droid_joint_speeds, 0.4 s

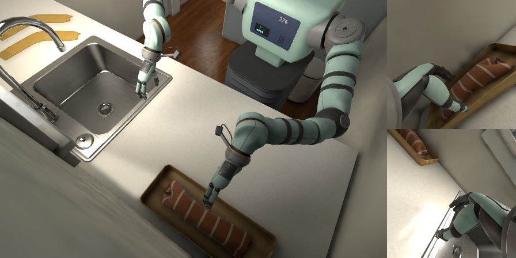R joints 99 64 -88 99 89 -65 73, 593 -175 1021, 0 0 -100, 99 17 0, 60, tips 13 3 104, 18 75 106, 3 75 105. L joints 69 41 -35 75 53 -88 73, 708 233 1022, 24 4 -97, -95 -20 -24, 68, tips 13 1 104, 18 -80 105, 4 -80 105. Torso joints 243. Base. Camera 850 286 1606, -37 -34 -87, -69 72 0

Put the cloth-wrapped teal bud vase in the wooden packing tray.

[0.00, 0.00, 0.00, -0.01, 0.00, 0.00, -0.01, 0.25, 0.000, 0.000, 0.000, 0.000, 0.000, 0.000, 0.000, 0.000, 0.000, -0.10, 0.10, 0.14, 0.59, 0.39, -0.80, 0.53, 0.15, 0.000, 0.000, 0.000, 0.000, 0.000, 0.000, 0.000, 0.000, 0.000, 0.000, 0.000, 0.000, 0.000]
